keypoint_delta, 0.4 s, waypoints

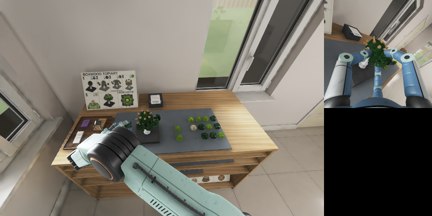R -189 542 466, 65 2 76, 76 -13 -64, 32, tips 0 -24 146, 20 11 146, -22 13 146. Base. Head -20 42. Camera 1526, 0 67 74, 100 0 0

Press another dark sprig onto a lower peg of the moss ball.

R484530522542496468512508478t500518492i477486487m523487488 B500500500 E501500
